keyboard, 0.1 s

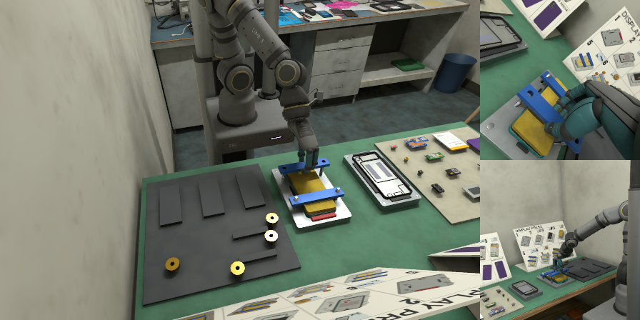R 143 468 510, -1 100 0, 24 1 -97, 19, tips 13 23 105, 18 54 105, 3 54 105. Base. Camera 1337, -2 66 75, 100 4 0

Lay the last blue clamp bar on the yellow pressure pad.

> f1 w1 x15
